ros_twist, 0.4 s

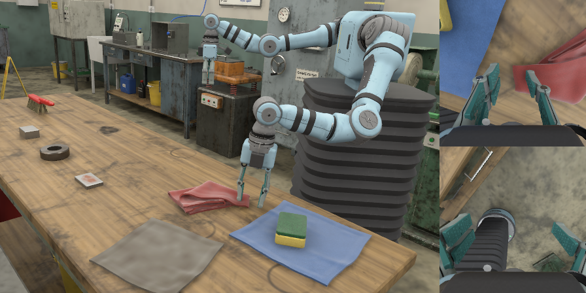R 553 -212 208, 0 0 -100, 0 -100 0, 120. L 392 430 32, 8 -1 -100, 98 -17 8, 44. Camera 462 1321 484, 2 -94 -34, -100 -4 5

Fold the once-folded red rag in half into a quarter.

right_twist: {linear: {x: 0.000, y: 0.000, z: 0.000}, angular: {x: 0.00, y: 0.00, z: 0.00}}
right_gripper: {position: 0.120}
left_twist: {linear: {x: 0.045, y: 0.011, z: 0.080}, angular: {x: 0.11, y: -0.04, z: -0.31}}
left_gripper: {position: 0.050}
